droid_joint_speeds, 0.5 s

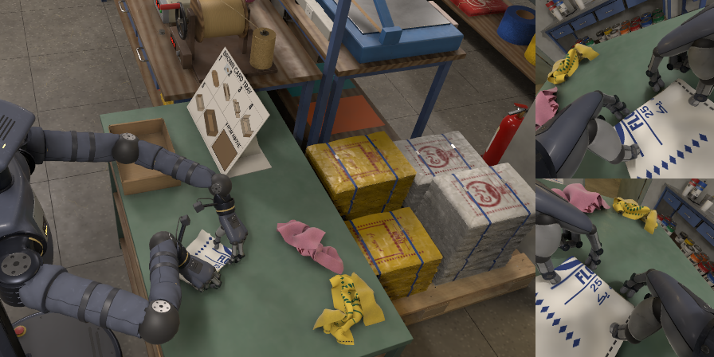R joints 89 40 -112 116 43 -81 133, 526 -158 862, 12 20 -97, 77 -64 -4, 54, tips 15 12 124, 24 81 125, 6 81 126, -10 41 66, -21 39 59. L joints 75 3 -81 47 100 -58 -26, 617 -87 862, -22 -7 -97, -43 90 3, 54, tips 15 -12 125, 24 -81 126, 6 -81 126, -10 -40 66, -21 -39 60. Torso joints 668. Base. Camera 226 -1037 2270, 33 62 -72, 93 -36 11

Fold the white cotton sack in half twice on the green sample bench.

[0.01, -0.02, -0.04, 0.00, -0.02, 0.01, 0.04, 0.43, 0.000, 0.000, 0.000, 0.000, 0.000, 0.000, 0.002, -0.001, 0.000, 0.000, 0.000, 0.000, 0.000, 0.000, 0.000, -0.02, 0.00, 0.01, -0.01, 0.00, 0.02, -0.03, 0.43, 0.000, 0.000, 0.000, 0.000, 0.000, 0.000, 0.000, 0.000, 0.000, 0.000, 0.000, 0.000, 0.000, 0.000, 0.000, 0.002, 0.000, 0.000, 0.000]
